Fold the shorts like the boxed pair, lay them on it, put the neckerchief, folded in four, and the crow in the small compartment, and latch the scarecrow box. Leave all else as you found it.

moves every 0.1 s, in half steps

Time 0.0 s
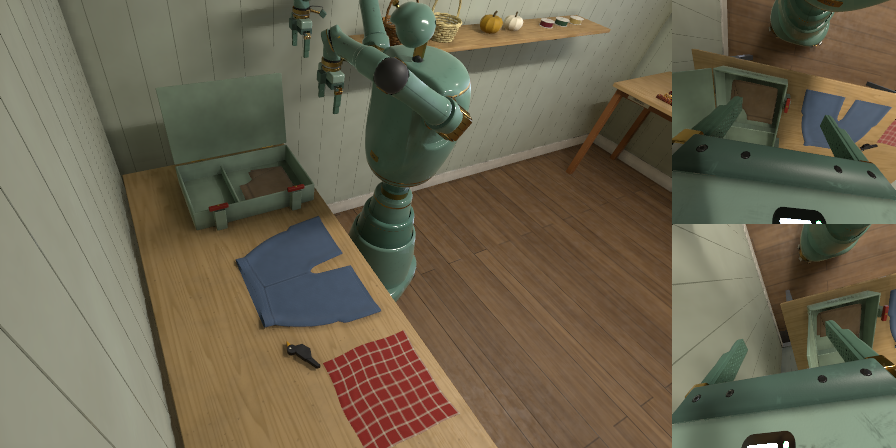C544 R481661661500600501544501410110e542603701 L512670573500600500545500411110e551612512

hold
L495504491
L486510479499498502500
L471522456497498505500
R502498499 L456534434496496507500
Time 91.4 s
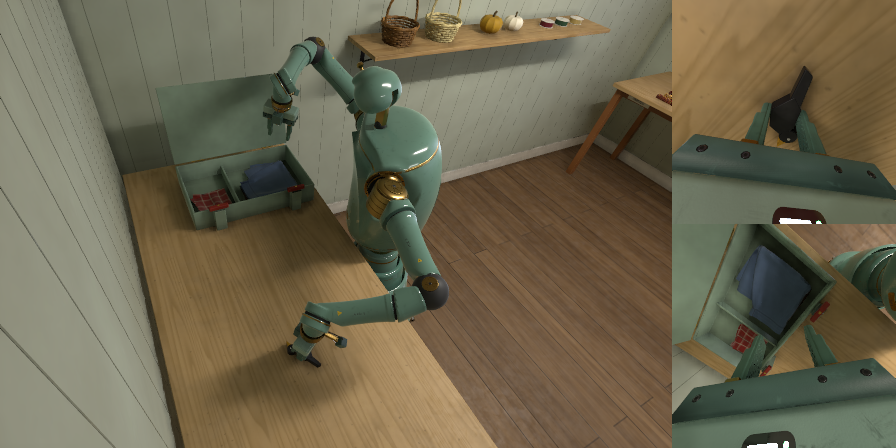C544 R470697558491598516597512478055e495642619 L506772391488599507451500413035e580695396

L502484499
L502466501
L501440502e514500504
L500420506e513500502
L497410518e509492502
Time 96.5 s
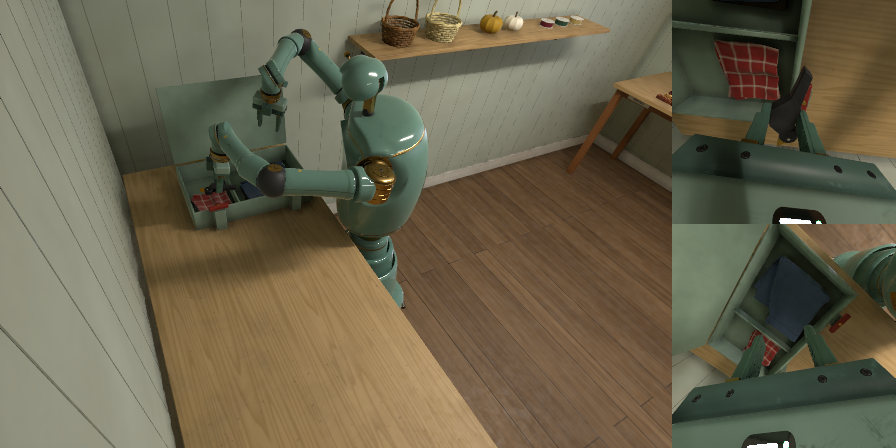C544 R459696571491598516597512481055e483641632 L418732526483599497536503407035e475676473

L439518576501484504500
L456548555501488504500
L473574535501494504500
L485592519
L491594513
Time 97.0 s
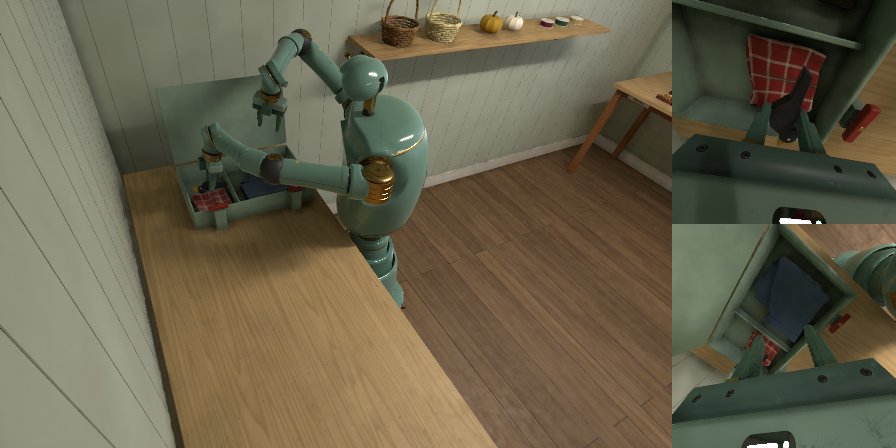C544 R459696571491598516597512481055e483641632 L408748540483598496545504411035e473688496

L493580506
L496560499
L497546497
L499538498
L501528498
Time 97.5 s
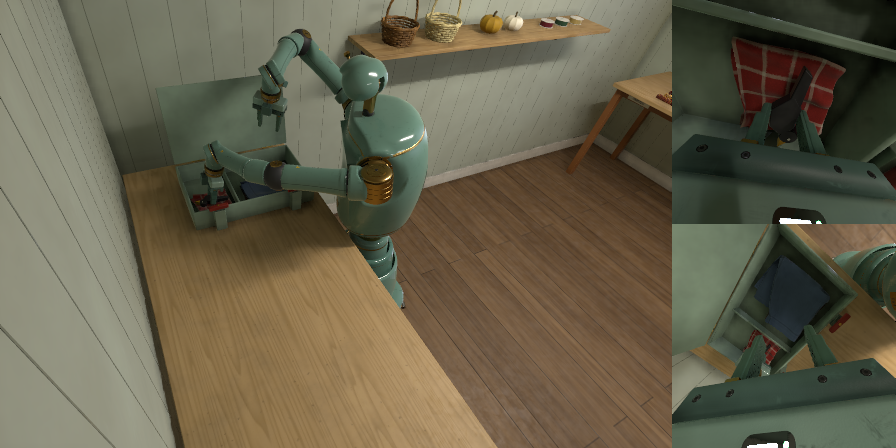C544 R459696571491598516597512481055e483641632 L407764541482598496545505411035e475698502

L501518498
L499508498
hold
hold
hold
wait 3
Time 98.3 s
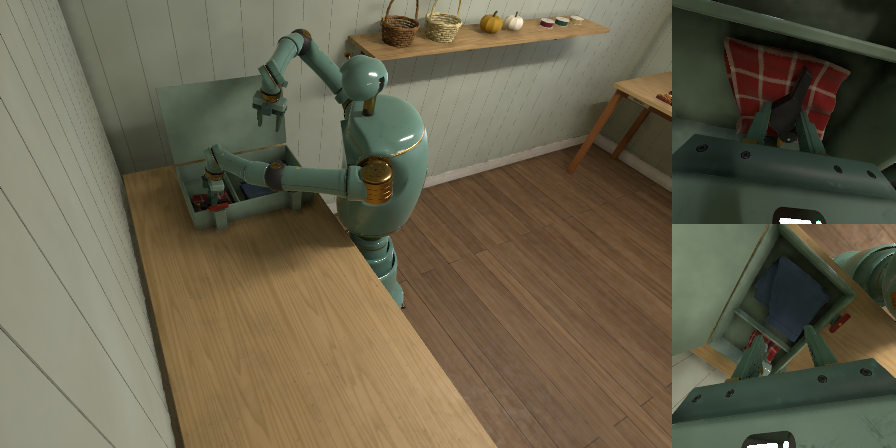C544 R459696571491598516597512481055e483642632 L407767541482598496545505411035e475699503

L502498501500500500514
L502498501500500500510
hold
hold
L502486499500500500507
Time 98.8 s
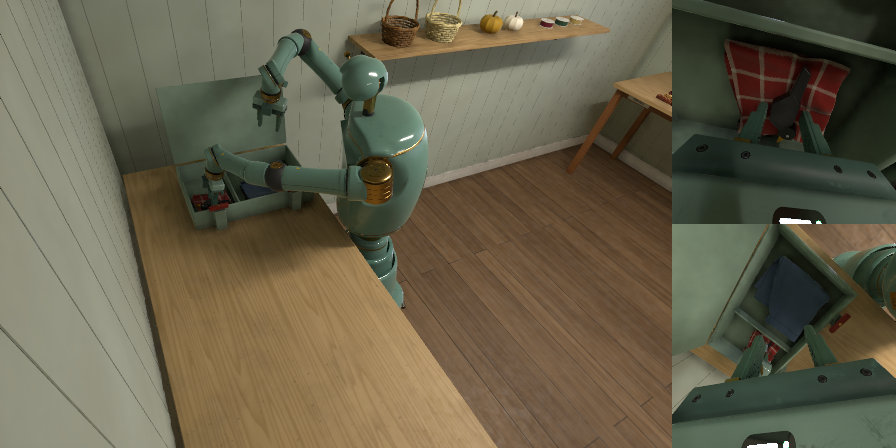C544 R459696571491598516597512481055e483642632 L407767541482598496545505411045e475699503

L504466501
L506444500e490460474
L510428499500502500500
L518416491499508498500
L531410478496520495500
